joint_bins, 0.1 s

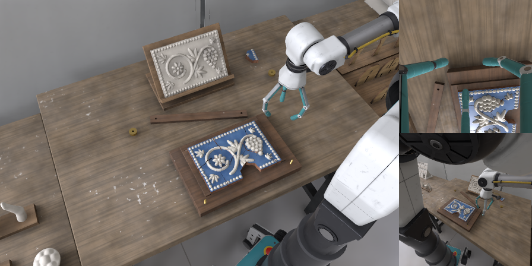R joints 47 70 -86 138 53 -77 -55, 339 -261 98, 0 0 -100, -59 80 0, 75, tips 0 -44 199, 38 22 200, -38 22 199. Torso joints 527. Base. Camera 26 398 997, 40 -37 -84, -68 -73 0

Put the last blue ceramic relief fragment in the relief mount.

129 134 130 122 134 134 111 109 128 128 128 128 128 128 128 128 128 128 128 128 128
